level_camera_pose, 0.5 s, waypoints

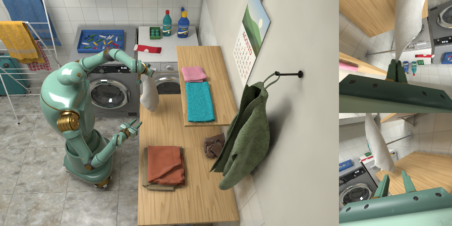R -166 1397 981, 52 21 83, 85 0 -53, 34. L -82 1192 1242, 38 74 55, -82 0 57, 3. Base. Camera 2450, 3 80 60, 100 -3 0
R459849495552521583585500447034 L480798560538574555418500557003 B500500500

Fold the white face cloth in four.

L479798560538574555418500557000
